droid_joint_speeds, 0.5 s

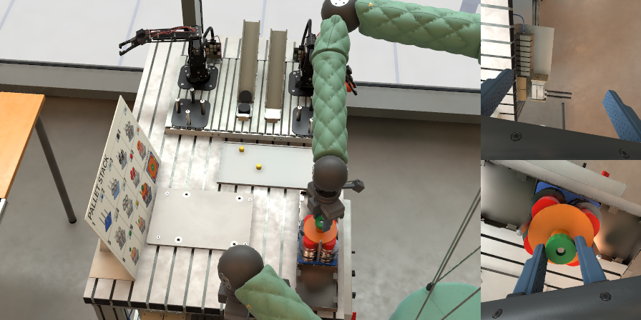R joints 83 21 -103 117 76 -80 60, 560 93 115, 0 0 -100, -62 78 0, 35. L joints 66 71 -62 110 84 -97 36, 698 482 276, 0 0 -100, 0 100 0, 110. Torso joints 782. Base. Camera 566 1105 1601, 13 -61 -78, -98 -20 0

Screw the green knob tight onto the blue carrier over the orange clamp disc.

[-0.17, 0.03, 0.18, 0.00, -0.09, -0.17, 2.03, 0.77, 0.00, 0.00, 0.00, 0.00, 0.00, 0.00, 0.00, 0.00, 0.000, 0.000, 0.000, 0.000]
